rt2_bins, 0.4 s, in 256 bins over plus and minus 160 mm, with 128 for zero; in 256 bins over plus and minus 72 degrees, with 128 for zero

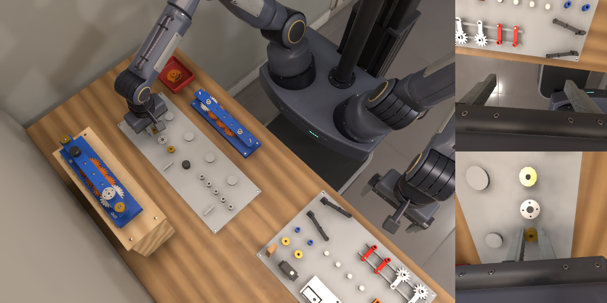R 554 -265 25, 0 0 -100, 100 -3 0, 20. L 342 354 170, 0 0 -100, 0 -100 0, 110. Base. Camera 723 279 990, -26 -32 -91, -71 70 -4

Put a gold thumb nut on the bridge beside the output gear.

0 115 130 148 128 128 152 217 128 128 128 128 128 128 0 128 128 128
